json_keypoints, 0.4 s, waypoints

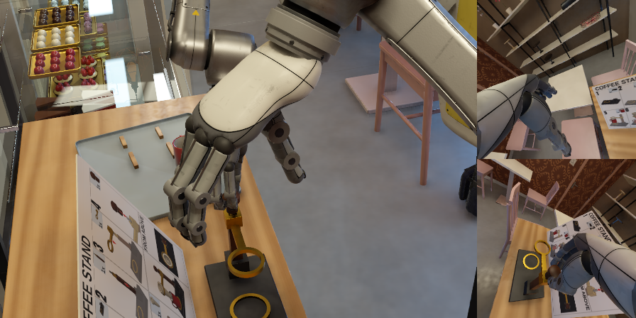R 474 -245 196, 0 0 -100, 77 64 0, 22, tips 15 32 134, 25 70 135, 7 70 135, -11 44 66. L 663 93 506, 0 0 -100, -100 0 0, 104, tips 9 10 133, 25 -112 135, 7 -113 135, -11 -113 131. Base. Camera 921 519 899, -42 -69 -58, -83 56 -7
{"right": {"points": [474.5, -245.1, 315.6, 458.3, -258.4, 195.6, 490.5, -231.3, 195.6], "thumb": [15.5, 31.5, 133.8], "index": [25.1, 69.6, 134.9], "middle": [6.6, 70.0, 134.7], "ring": [-10.9, 43.6, 65.7]}, "left": {"points": [663.4, 93.0, 625.6, 601.3, 93.3, 505.7, 725.0, 93.3, 505.5], "thumb": [8.8, 9.9, 133.1], "index": [24.9, -112.5, 134.8], "middle": [6.5, -112.5, 135.3], "ring": [-11.3, -113.2, 131.3]}, "base": [0.0, 0.0, 0.000]}

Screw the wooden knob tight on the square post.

{"right": {"points": [475.5, -245.7, 316.4, 457.8, -260.1, 196.4, 492.9, -230.7, 196.4], "thumb": [15.2, 28.6, 133.7], "index": [25.4, 71.5, 135.2], "middle": [6.6, 71.9, 135.0], "ring": [-11.0, 43.8, 66.8]}, "left": {"points": [663.8, 93.9, 625.3, 601.9, 94.0, 505.3, 725.5, 94.0, 505.2]}, "base": [0.2, 0.4, 0.000]}
